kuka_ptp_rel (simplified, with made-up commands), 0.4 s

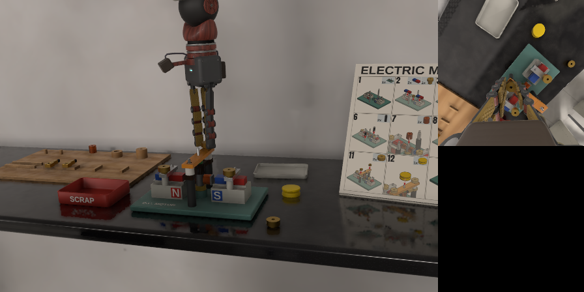R joints 47 35 29 70 0 45 18, 493 -500 129, 0 -1 -100, -90 -43 0, 23. Torso joints 397. Camera -516 -565 376, 97 4 -26, 3 -100 -5

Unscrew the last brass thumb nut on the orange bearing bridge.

PTP_REL {A1 0.16, A2 0.14, A3 -0.14, A4 -0.11, A5 0.26, A6 0.43, A7 -48.36}
GRIP(0.0)
